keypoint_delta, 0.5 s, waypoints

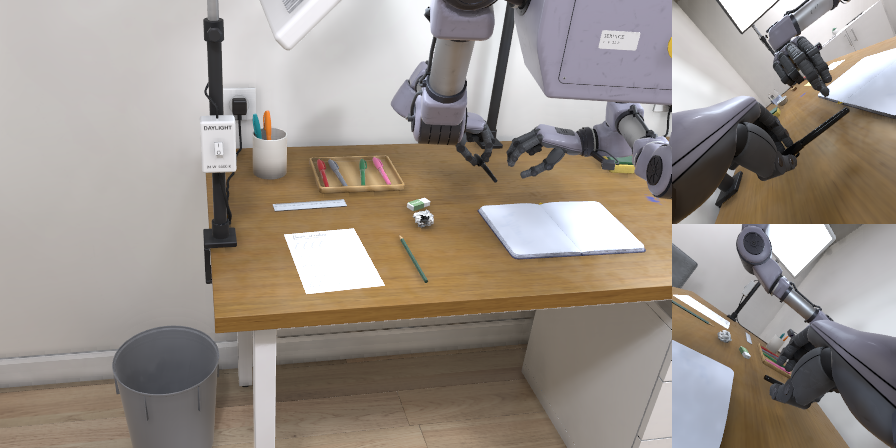R 444 653 1428, -65 75 5, -75 -66 2, 28, tips 15 25 124, 22 69 125, 5 68 126, -11 40 66, -27 37 60. L 378 681 1529, 43 90 2, -90 43 -4, 10, tips 16 -32 124, 21 -58 125, 5 -56 125, -12 -42 57, -28 -40 52. Base. Camera 1479, 3 50 87, 100 -5 0

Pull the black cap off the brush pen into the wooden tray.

R497512507491493503499498499t500500500i500500499m500500500r500500501l500500499 L518506491531486500511492499t501492498i500503499m500504498r500501501l500500500 B500500500
